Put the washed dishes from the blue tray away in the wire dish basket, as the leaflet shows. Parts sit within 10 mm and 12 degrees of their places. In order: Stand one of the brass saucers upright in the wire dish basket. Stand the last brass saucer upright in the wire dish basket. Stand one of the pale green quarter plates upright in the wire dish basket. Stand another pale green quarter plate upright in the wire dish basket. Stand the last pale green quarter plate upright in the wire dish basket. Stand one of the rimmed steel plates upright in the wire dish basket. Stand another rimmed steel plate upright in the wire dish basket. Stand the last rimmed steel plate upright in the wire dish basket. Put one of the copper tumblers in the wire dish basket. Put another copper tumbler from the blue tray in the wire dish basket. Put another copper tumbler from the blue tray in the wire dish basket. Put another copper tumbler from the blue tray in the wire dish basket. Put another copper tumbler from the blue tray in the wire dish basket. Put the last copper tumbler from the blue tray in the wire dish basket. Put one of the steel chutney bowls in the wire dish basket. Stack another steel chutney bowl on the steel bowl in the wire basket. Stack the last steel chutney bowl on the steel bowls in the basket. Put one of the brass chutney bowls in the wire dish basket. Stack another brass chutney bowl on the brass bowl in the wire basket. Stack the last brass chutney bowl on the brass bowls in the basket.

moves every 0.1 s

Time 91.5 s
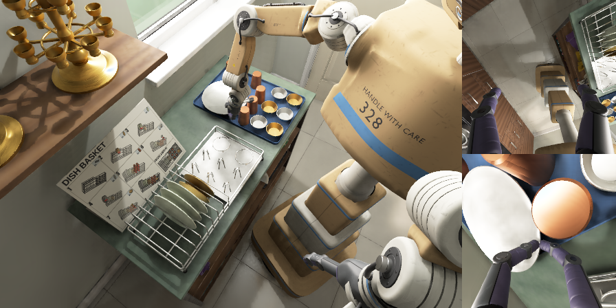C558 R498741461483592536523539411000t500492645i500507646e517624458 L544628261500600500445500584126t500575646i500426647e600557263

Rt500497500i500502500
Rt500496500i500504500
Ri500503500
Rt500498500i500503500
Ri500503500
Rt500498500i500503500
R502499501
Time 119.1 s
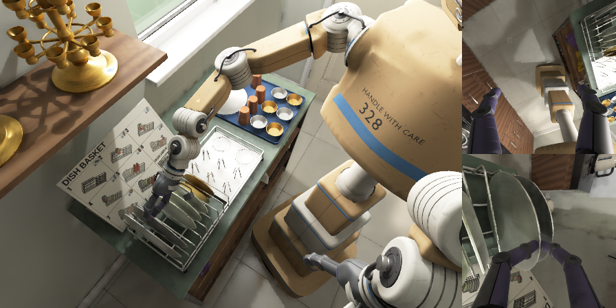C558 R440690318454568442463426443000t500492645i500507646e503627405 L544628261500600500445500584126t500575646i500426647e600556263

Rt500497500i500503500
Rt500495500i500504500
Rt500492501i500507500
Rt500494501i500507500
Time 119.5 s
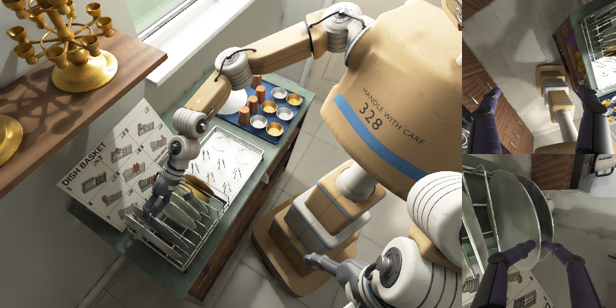C558 R440690318454567442463426443011t500485645i500513646e503627404 L544628261500600500445500584126t500575646i500426647e600557263

hold
Ri500503501
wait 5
R503498501
hold
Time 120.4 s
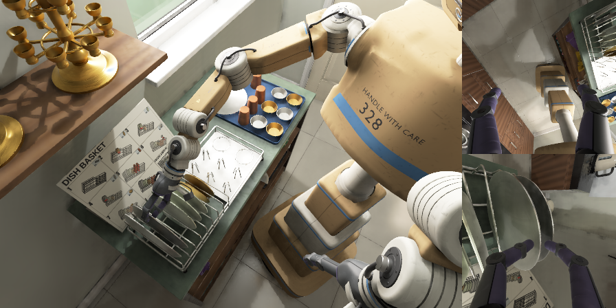C558 R440690318454567442463426443017t500483645i500517647e503627405 L544628261500600500445500584126t500575646i500426647e600556263

hold
hold
R504488502t500499501e497491501
R506477505i500501500
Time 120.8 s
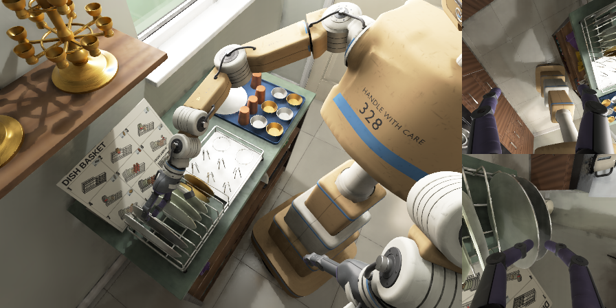C558 R441687319454567442463426443018t500483646i500517647e502625406 L544628261500600500445500584126t500575646i500426647e600556263

R509468510
R512465514502499499500t500499500
R518473524505497499500
R524487534507496498500
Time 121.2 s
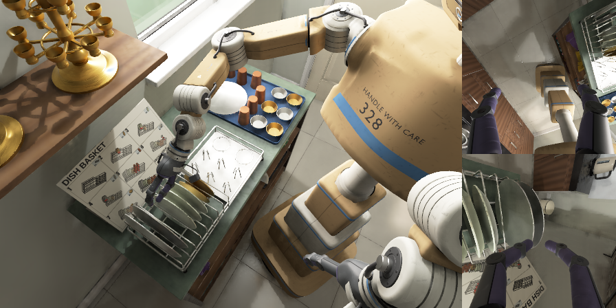C558 R447676328455570444464429439020t500482646i500518647e500619416 L544628261500600500445500584126t500575646i500426647e600556263

R528498541509495498500
R529505542511494498500
R530508542511494497500
R530509543511494497500e504490525
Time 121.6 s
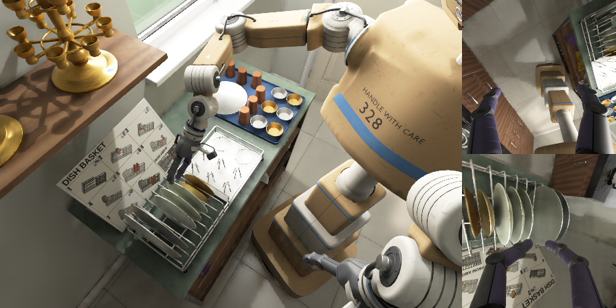C558 R459678346462579452468440427020t500481646i500518647e501616431 L544628261500600500445500584126t500575646i500426647e600556263

R530509544512493497500
R530509544512493497500
R529510545512494497500
R527510544512494498500
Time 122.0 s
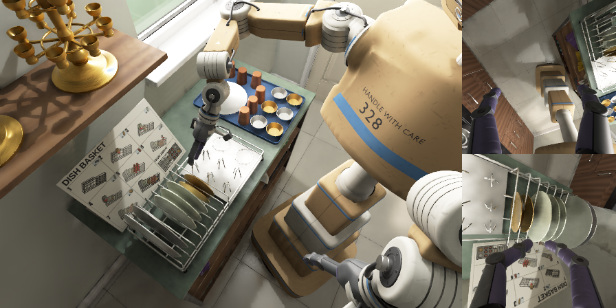C558 R471683366468587463473454415020t500481646i500518647e504612442 L544628261500600500445500584126t500575646i500426647e600557263

R526512546513493498500
R523513546513493497500
R521514547513493497500
R519515548513493497500
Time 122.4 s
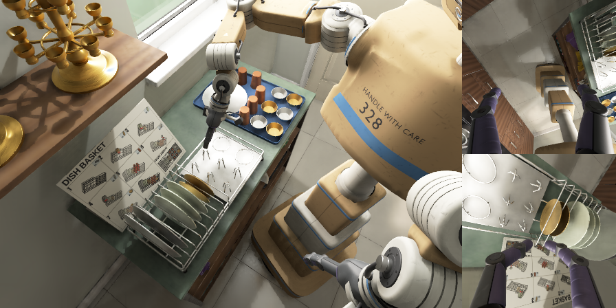C558 R480689386474593476482471406020t500481646i500518647e509611452 L544628261500600500445500584126t500575646i500426647e600557263

R516516547513493497500
R514517548513493497500
R512517547513493498500
R513517548514493498500
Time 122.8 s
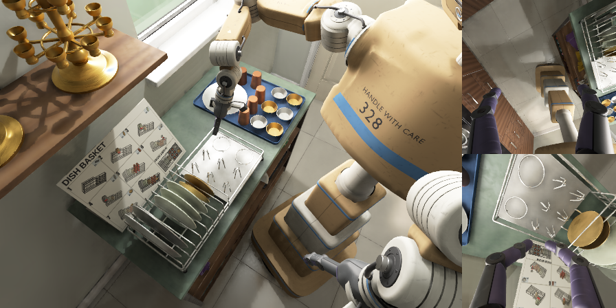C558 R485697407479597492491490401020t500481646i500518647e514610460 L544628261500600500445500584126t500575646i500426647e600557263

R512516547514493498500
R512517548514493498500
R512517546513494498500
R513517547513494498500
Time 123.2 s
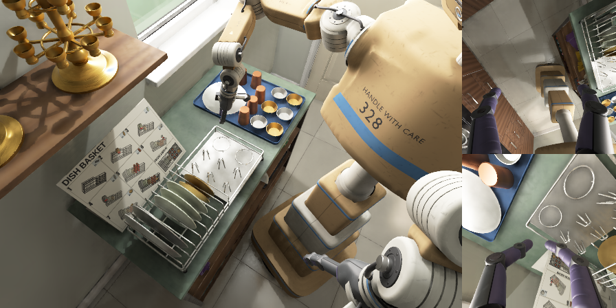C558 R490705429482598510502510401020t500481646i500518647e519610464 L544628261500600500445500584126t500575646i500426647e600557263

R513517547513493498500
R513517546513493498500
R513518547513493498500
R512519546513493498500
